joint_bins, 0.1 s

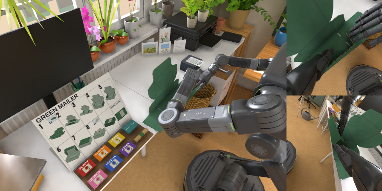R joints 13 47 -25 108 71 -60 -39, 394 -210 742, 4 6 -100, 46 89 7, 30, tips 56 104 74, 27 143 97, 3 154 101, -17 145 97, -40 123 85. L joints 60 20 -77 102 52 -94 76, 372 8 780, -49 0 -87, -87 0 49, 29, tips 56 -104 74, 27 -144 97, 4 -153 103, -18 -145 97, -40 -123 85. Torso joints 270. Base. Camera 52 760 1609, 48 -54 -69, -76 -65 -2

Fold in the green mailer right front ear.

131 127 127 125 130 126 124 81 128 128 128 128 128 128 129 128 128 128 128 128 128 128 128 128 128 128 128 128 128 128 38 128 128 128 128 128 128 128 128 128 128 128 128 128 128 128 128 128 128 128
